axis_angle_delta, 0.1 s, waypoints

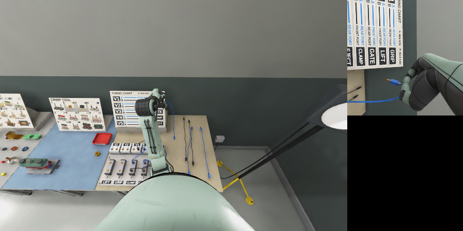R 650 51 404, 43 -60 -67, 86 51 9, 0, tips 23 48 130, 25 64 131, 8 55 75, -13 52 67. Base. Head 0 49. Camera 108 0 903, 66 0 -75, 0 -100 0

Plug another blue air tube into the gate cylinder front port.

position: 0.1 0.2 -0.1; rotation: -0.74 0.33 0.59 2.0; thumb: 0.1 1.1 -0.6; index: 0.2 -1.1 -0.6; middle: 0.0 -0.1 0.1; ring: 0.0 0.0 0.0
base: -0.1 0.0 -0.1
